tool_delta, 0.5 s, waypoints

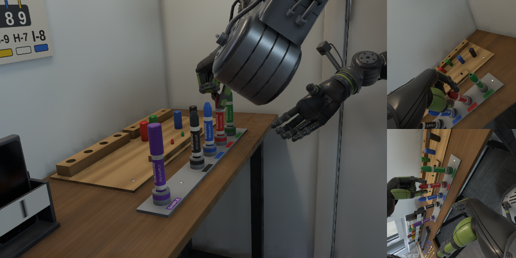R 199 205 743, -67 -8 -74, -49 79 37, 96, tips 15 -12 123, 21 106 124, 4 106 125, -13 107 122, -28 104 102. L 46 196 808, 0 100 -1, 85 0 -53, 1, tips 2 -34 124, 29 -56 125, 7 -44 71, -9 -41 62, -21 -40 56. Camera 1045, -2 30 95, 100 6 0

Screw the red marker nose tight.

R500500500t500500500 L500500500500500500507t515504499i486497499m500500500r500500500l500500499
